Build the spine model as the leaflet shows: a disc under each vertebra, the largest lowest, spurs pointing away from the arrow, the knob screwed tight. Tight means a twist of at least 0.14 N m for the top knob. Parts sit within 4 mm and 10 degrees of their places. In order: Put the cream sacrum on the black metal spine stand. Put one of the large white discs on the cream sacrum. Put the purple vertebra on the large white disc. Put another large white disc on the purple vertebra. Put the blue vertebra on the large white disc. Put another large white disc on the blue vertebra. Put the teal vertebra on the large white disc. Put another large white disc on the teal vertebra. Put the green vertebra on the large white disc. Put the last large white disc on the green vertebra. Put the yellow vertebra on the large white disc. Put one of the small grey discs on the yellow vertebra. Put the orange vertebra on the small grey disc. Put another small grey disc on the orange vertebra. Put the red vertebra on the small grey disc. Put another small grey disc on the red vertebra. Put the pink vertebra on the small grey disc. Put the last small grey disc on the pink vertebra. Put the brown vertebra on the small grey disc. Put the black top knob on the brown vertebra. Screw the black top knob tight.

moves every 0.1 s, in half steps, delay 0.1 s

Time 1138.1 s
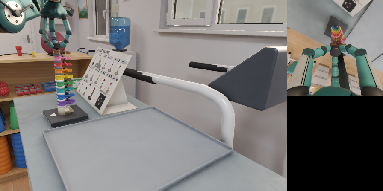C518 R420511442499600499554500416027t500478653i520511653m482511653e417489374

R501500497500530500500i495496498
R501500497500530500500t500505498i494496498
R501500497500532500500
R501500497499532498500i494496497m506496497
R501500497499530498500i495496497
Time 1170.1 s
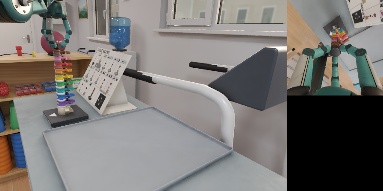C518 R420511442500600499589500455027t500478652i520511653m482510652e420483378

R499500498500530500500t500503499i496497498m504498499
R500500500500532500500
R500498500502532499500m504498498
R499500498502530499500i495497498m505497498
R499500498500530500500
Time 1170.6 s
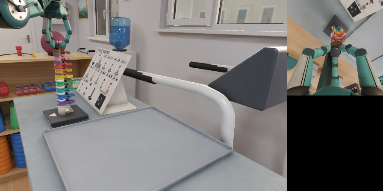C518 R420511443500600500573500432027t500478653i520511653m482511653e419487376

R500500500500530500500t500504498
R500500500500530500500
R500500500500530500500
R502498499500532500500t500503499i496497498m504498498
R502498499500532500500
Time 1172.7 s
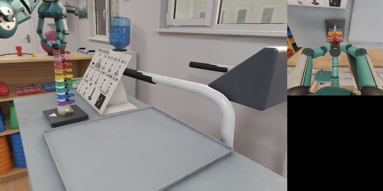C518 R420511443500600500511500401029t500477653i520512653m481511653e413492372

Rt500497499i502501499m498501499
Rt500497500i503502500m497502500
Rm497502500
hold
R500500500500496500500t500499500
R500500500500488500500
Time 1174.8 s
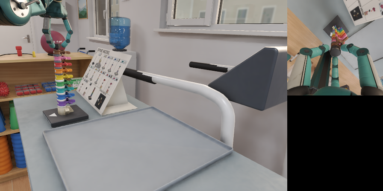C518 R420510442500600500586500449037t500473652i523514653m477513653e420485377

R500500500500474500500
R500500500500484500500
hold
hold
R500500500500500500500
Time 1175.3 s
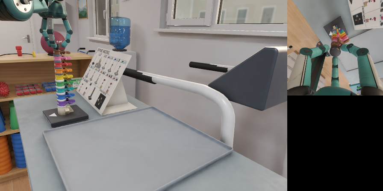C518 R420511442500600500593500464037t500473652i523514653m477513653e421482379

hold
Rt500505500i496497500m504497500
hold
Rt500505500i495497500m505497500
Rt500505500i495497500m505497500
Rt500499500i499500500m502499500
Rt500503499i495497498m504497498
Rt500505498i493496497m506497497
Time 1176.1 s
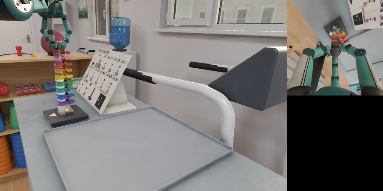C518 R420510442500600500593500464028t500477653i520511653m482511653e421482379

Rt500505498i495497497m504497497
R500500500500502500500t500504498
R500500500500506500500m504498498
R499500498500514500500
R499498498500522500500t500503499
R500498500500528500500
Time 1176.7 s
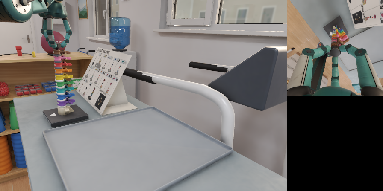C518 R420511442500600500590500457027t500478652i520511652m482511652e421483378

R500498500500532500500
R499498498500532500500
R499498498500530500500
R500500500500530500500
R500500500500530500500
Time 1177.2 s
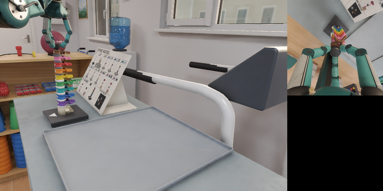C518 R420511442499600499575500434028t500478652i520511652m482511652e419486376

R501498497502532499500
R502498499501532497500
R500500500499530498500
R500500500500530500500
R500498500500530500500
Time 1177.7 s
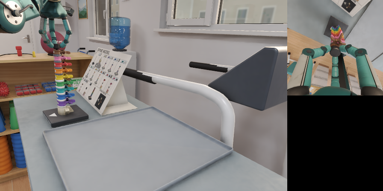C518 R420511443500600500554500416027t500478652i519511652m482511652e417489374

R500500500500530500500
R500500500500530500500
R500500500500532500500
R500500500500532500500
R502498499500530500500
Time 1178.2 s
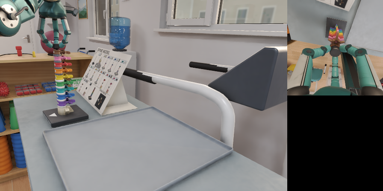C518 R420511443499600500528500404027t500477652i519511652m482511652e415491373

R502498499500526500500
R500500500499518498500i497497499
R500500500499510498500
hold
hold
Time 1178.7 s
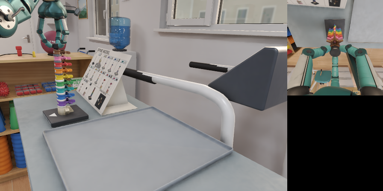C518 R420511443500600500511500401028t500477652i519511652m481511652e413492373

Rt500503499i497498499m503498499
Rt500501500i499499500m501499500
Rt500499500i501500500m499500500
Rt500498500i501501500m499501500
Rt500498500i502501500m498501500
Rt500497500i503501500m498501500
Ri503502500m497502500
hold
Rt500499500
hold
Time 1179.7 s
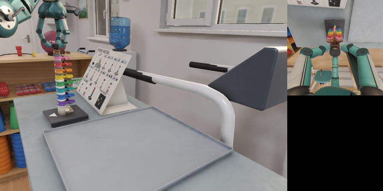C518 R420511443500600499511499401037t500473653i523514653m477513653e413492373

hold
R499500498500492500500
R499500498500484500500
R502500499500474500500
R502498499500466500500
R500498500501464502500
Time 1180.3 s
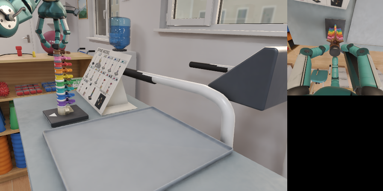C518 R420511442500600499522499402037t500473653i524514653m477513653e414491373

R500500500501464502500
R500500500500464500500
R500500500500462500500
R502500499500462500500
R502500499500464500500
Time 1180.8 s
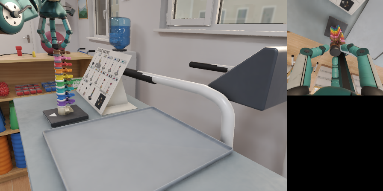C518 R420511442500600500553500415037t500473653i524514653m477513653e417489374

R500498500500464500500
R500500500501464502500
R500500500501464502500
R500500500500462500500
R500500500500462500500
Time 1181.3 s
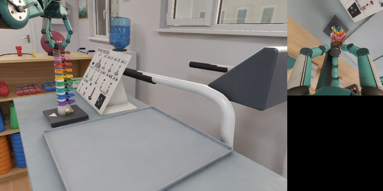C518 R420511442500600500578500438037t500473653i524514653m477513653e419486376

R500500500500464500500
R500498500500472500500
R500500500498480501500
R500500500498490501500
R500500500500496500500
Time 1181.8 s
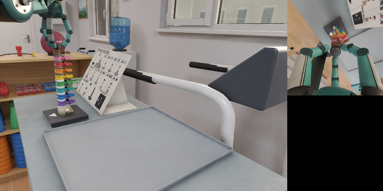C518 R420511442500600500593500462037t500473653i524514653m477513653e421482379

hold
hold
Rt500503500i497498500m503498500
Rt500506500i495497500m505497500
hold
Rt500506500i495497500m505497500
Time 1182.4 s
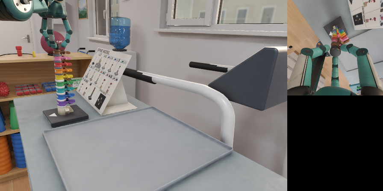C518 R420511443500600500593500464033t500475653i522512653m479512653e421482379

Rt500501499i499499499m501499499
Rt500504498i494497497m505497497
Rt500505498i493496497m506496497
R500500500500504500500t500505498
R499498498500510500500
R501498497500518500500
R502498499500526500500
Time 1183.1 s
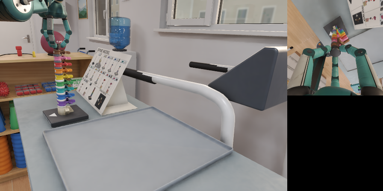C518 R420511443500600500592500461027t500478652i519511653m481511652e421482379

R502498499500530500500
R499498498500532500500
R499498498500532500500
R500498500500530500500
R500498500500530500500
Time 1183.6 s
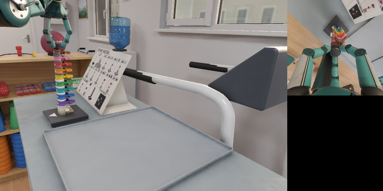C518 R420511443500600500579500438027t500478653i519511653m482511653e419486376

R499498498500530500500
R499498498500530500500
R500500500500532500500
R499500498502532499500
R501498497502530499500
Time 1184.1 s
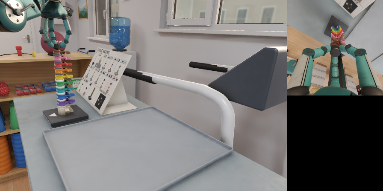C518 R420511443499600499558500419027t500478652i519511653m481511653e417489375

R501500497500530500500
R500500500499530498500
R499500498499530498500
R501500497500530500500
R501500497500530500500
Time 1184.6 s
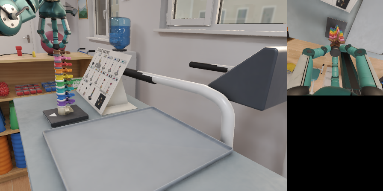C518 R420511443500600500534500406027t500478652i519511653m482511653e415491373

R499500498500530500500
R499500498500524500500
R501498497500514500500
R501500497500506500500
R500500500
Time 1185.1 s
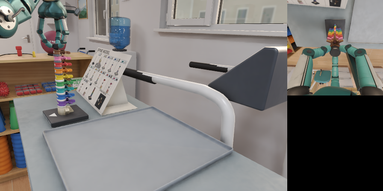C518 R420511443500600500512500401027t500478653i519511653m482511653e413492372

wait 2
Rt500503499i497498499m502498499
Rt500501500i500500501m501500500
Rt500499500i501501500m499500500
Rt500498500i501501500m499501500
Rt500497500i502501500m498501500
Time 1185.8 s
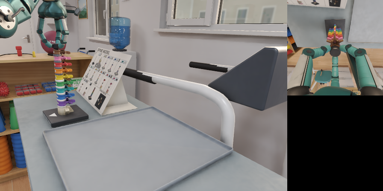C518 R420511443500600500511500401030t500476653i520512653m480511653e413492373

Rt500497500i502501500m497502500
Rt500497500i504502500m496502500
Ri503501499
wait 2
R499500498500496500500
R499498498500488500500
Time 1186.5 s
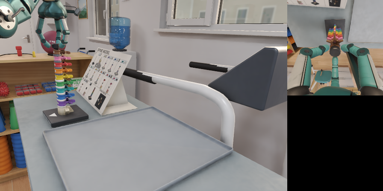C518 R420511443500600500511500401038t500473653i524514653m476514653e413492372

R502498499500480500500
R503500501500470500500
R501500502500464500500
R500500500500464500500
R500500500500464500500
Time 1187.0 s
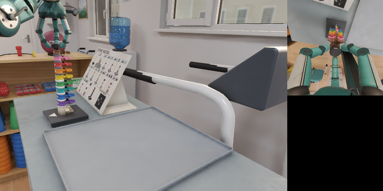C518 R420511443500600500532500405038t500473653i524514652m476514653e415491373

R500500500500462500500
R500500500500462500500
R502500499500464500500
R502498499500464500500
R500498500501464502500
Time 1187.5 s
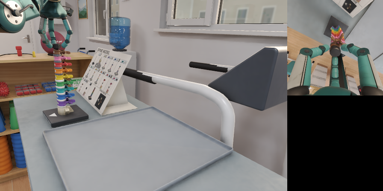C518 R420511442500600500561500421038t500473653i524514652m476514653e417489375

R499500498499464503500
R500500500498462501500
R500500500500462500500
R500500500500464500500
R502500499500468500500
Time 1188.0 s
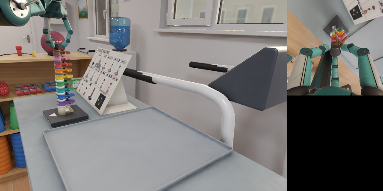C518 R420511442500600500584500446038t500473653i524514652m476514653e420485377

R500498500500474500500
R500498500500484500500
hold
hold
Rt500504500i498499500m503498500
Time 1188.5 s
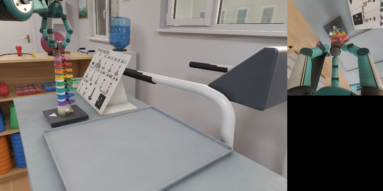C518 R420510442500600500593500464038t500473653i524514652m476514653e421482379

Rt500506500i496497500m505497500
Rt500506500
Rt500506500i496497500m505497500
Rt500501500i496497500m505497500
Rt500503499i498499499m502499499
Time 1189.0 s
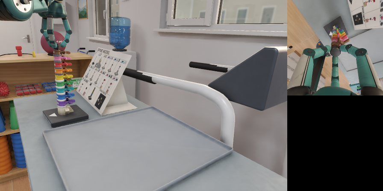C518 R420510443500600500593500464029t500478653i521512653m481511653e421482379

Rt500506497i494497497m506496496
hold
hold
R502500499500504500500
R501500497500508500500
R501500497500518500500
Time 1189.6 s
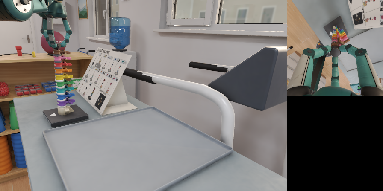C518 R420510443500600500592500462027t500479653i520511652m482511652e421482379

R502500499500526500500
R502500499500530500500
R501500497500532500500
R501500497500532500500
R502500499500530500500
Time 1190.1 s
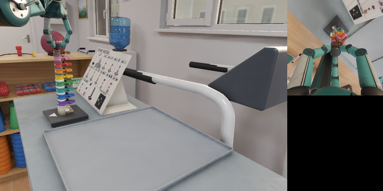C518 R420510442500600500580500440027t500478653i520511652m482510652e420485377

R502500499500530500500
R502500499500532500500
R501500497500532500500
R502500499500530500500
R502500499500530500500
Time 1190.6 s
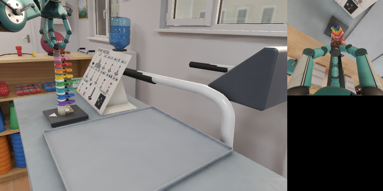C518 R420511443499600500560500420027t500478653i520511652m482510652e418488375

R501500497499530498500
R501500497499530498500
R502500499500532500500
R502500499500532500500
R501500497500530500500
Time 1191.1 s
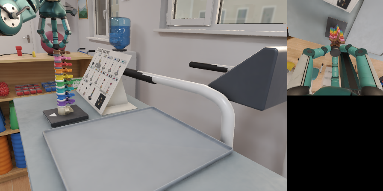C518 R420511443499600500536500407027t500478653i520511652m482511652e416490373

R501500497500530500500
R501500497500530500500
R501500497499522498500i495496498m505497499
R501500497499514498500
hold
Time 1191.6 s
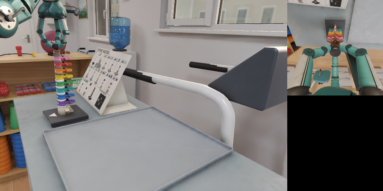C518 R420511443500600500513500401027t500478653i519511652m482511652e413492373

hold
Rt500505498i497497498m504497498
Rt500502499i499499499m501499499
Rt500499500i501500500m499500500
Rt500499500i501501500m499501500
Rt500498500i502501500m498501500
Rt500498500i502501500m498501500
Rt500496500i503502500m496502500
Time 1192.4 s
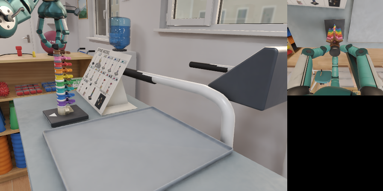C518 R420511442500600500511500401031t500476653i521512652m480512653e413492373

Ri501501500
Rm497502500
hold
Ri501500501
R500498500500492500500
R500498500500484500500t500501499i501500500
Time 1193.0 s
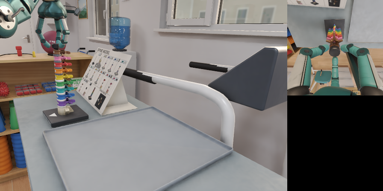C518 R420511442500600500511500401038t500472653i523513652m476514653e413492372

R500500500500474500500
R500500500501468502500
R501500502501464502500
R503500501500462500500
R500500500500462500500
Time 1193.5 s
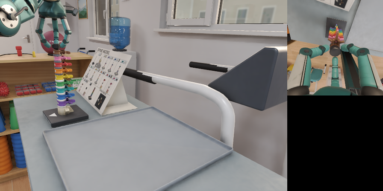C518 R420511442500600500534500406038t500473652i524514652m476514653e415491373

R500500500500464500500
R500500500500464500500
R500498500500462500500
R500498500501462502500
R500500500501464502500
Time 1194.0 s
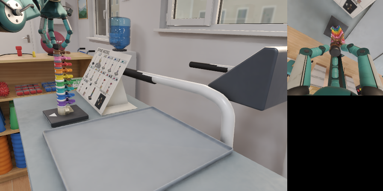C518 R420510443500600500564500423038t500473652i524514652m476514653e418488375

R502500499500464500500
R502500499500464500500
R500500500498464501500
R499500498498464501500
R499498498500470500500
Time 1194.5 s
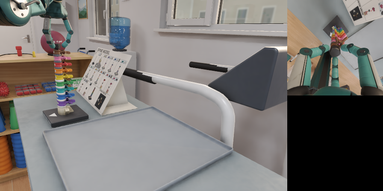C518 R420511443500600500586500449038t500473652i524514652m476514653e420484377

R500500500500478500500
hold
hold
R499500498500500500500
hold
Rt500502500i498499500m503498499
